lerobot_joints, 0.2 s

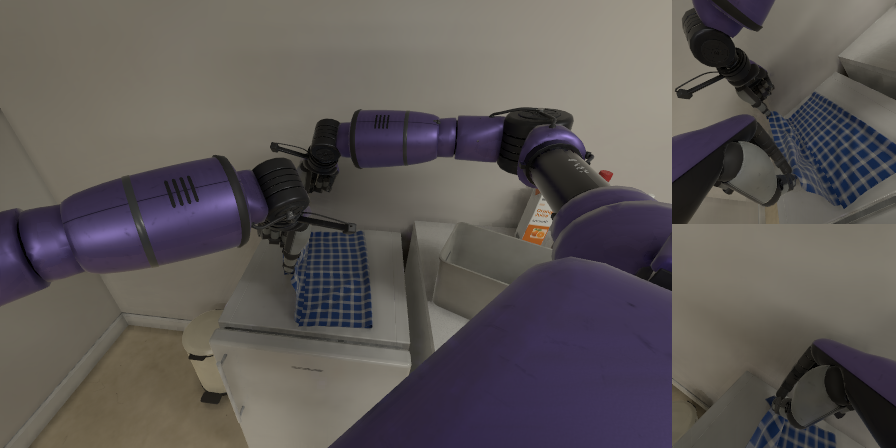R joints 94 57 -99 93 55 -62 90, 921 -532 175, 16 21 -97, 78 -62 -1, 0, tips 28 70 216, 29 95 218, 12 79 109, -18 75 98, -38 73 89. L joints 92 -14 -93 80 -126 75 -121, 663 -333 187, 11 13 -99, -79 61 0, 0, tips 28 -70 215, 29 -95 217, 12 -79 109, -17 -75 98, -38 -73 89. Torso joints 526. Head -38 34. Camera 113 -54 731, 65 -51 -57, -61 -79 1
{"right_j1.pos": 94.3, "right_j2.pos": 57.3, "right_j3.pos": -99.2, "right_j4.pos": 92.8, "right_j5.pos": 55.2, "right_j6.pos": -62.4, "right_j7.pos": 90.0, "right_grip.pos": 0, "right_thumb_x.pos": 27.6, "right_thumb_y.pos": 70.3, "right_thumb_z.pos": 215.9, "right_index_x.pos": 28.7, "right_index_y.pos": 95.2, "right_index_z.pos": 217.8, "right_middle_x.pos": 11.6, "right_middle_y.pos": 78.5, "right_middle_z.pos": 109.4, "right_ring_x.pos": -17.7, "right_ring_y.pos": 74.6, "right_ring_z.pos": 98.1, "right_little_x.pos": -38.3, "right_little_y.pos": 72.9, "right_little_z.pos": 89.0, "left_j1.pos": 92.0, "left_j2.pos": -13.5, "left_j3.pos": -93.0, "left_j4.pos": 80.4, "left_j5.pos": -126.4, "left_j6.pos": 74.6, "left_j7.pos": -121.2, "left_grip.pos": 0, "left_thumb_x.pos": 27.5, "left_thumb_y.pos": -70.0, "left_thumb_z.pos": 215.3, "left_index_x.pos": 29.0, "left_index_y.pos": -95.0, "left_index_z.pos": 217.0, "left_middle_x.pos": 11.5, "left_middle_y.pos": -79.0, "left_middle_z.pos": 109.5, "left_ring_x.pos": -17.4, "left_ring_y.pos": -75.0, "left_ring_z.pos": 98.5, "left_little_x.pos": -38.4, "left_little_y.pos": -72.9, "left_little_z.pos": 89.4, "t1.pos": 525.6, "pan.pos": -37.9, "tilt.pos": 34.0}

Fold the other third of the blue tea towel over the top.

{"right_j1.pos": 93.7, "right_j2.pos": 58.8, "right_j3.pos": -98.9, "right_j4.pos": 93.8, "right_j5.pos": 54.8, "right_j6.pos": -61.2, "right_j7.pos": 90.2, "right_grip.pos": 0, "right_thumb_x.pos": 29.6, "right_thumb_y.pos": 96.2, "right_thumb_z.pos": 205.9, "right_index_x.pos": 33.1, "right_index_y.pos": 71.3, "right_index_z.pos": 207.5, "right_middle_x.pos": 11.4, "right_middle_y.pos": 78.6, "right_middle_z.pos": 110.1, "right_ring_x.pos": -17.5, "right_ring_y.pos": 74.7, "right_ring_z.pos": 98.2, "right_little_x.pos": -37.1, "right_little_y.pos": 72.4, "right_little_z.pos": 89.4, "left_j1.pos": 91.8, "left_j2.pos": -14.3, "left_j3.pos": -93.3, "left_j4.pos": 79.9, "left_j5.pos": -126.7, "left_j6.pos": 74.6, "left_j7.pos": -120.8, "left_grip.pos": 0, "left_thumb_x.pos": 29.5, "left_thumb_y.pos": -93.5, "left_thumb_z.pos": 206.1, "left_index_x.pos": 32.7, "left_index_y.pos": -73.3, "left_index_z.pos": 208.1, "left_middle_x.pos": 11.4, "left_middle_y.pos": -79.3, "left_middle_z.pos": 109.8, "left_ring_x.pos": -18.4, "left_ring_y.pos": -75.4, "left_ring_z.pos": 97.7, "left_little_x.pos": -37.5, "left_little_y.pos": -72.8, "left_little_z.pos": 89.8, "t1.pos": 525.6, "pan.pos": -37.9, "tilt.pos": 33.8}
